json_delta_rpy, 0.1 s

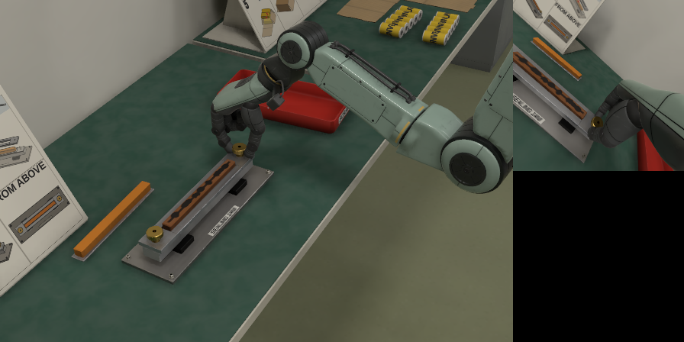R 618 145 921, 0 -1 -100, 91 40 0, 10, tips 21 35 149, 21 76 150, 8 54 76, -14 51 67. Camera -263 871 1737, 60 -52 -61, -68 -74 -4

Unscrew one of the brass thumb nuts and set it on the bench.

{"arm": {"position": {"x": 0.4, "y": 0.4, "z": 0.1}, "rotation": {"roll": 0.2, "pitch": 0.2, "yaw": 3.5}, "grip": 0.00, "thumb": {"thumb_x": -1.6, "thumb_y": -0.2, "thumb_z": -0.9}}}
